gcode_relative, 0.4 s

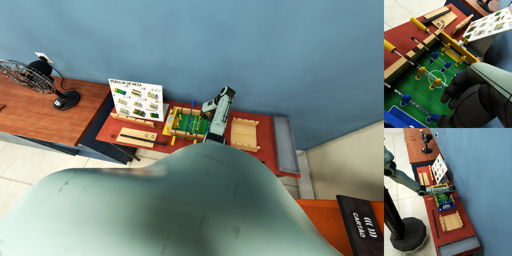R 636 83 117, 2 -17 -99, -16 97 -17, 23, tips 19 35 149, 31 77 150, 8 77 150, -13 48 80. Base. Head 20 62. Camera 91 22 945, 44 16 -88, 34 -94 0

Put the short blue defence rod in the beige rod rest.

G91 G1 X0.5 Y-1.5 Z-11.5 A0.0 B0.0 C0.0 S22.7
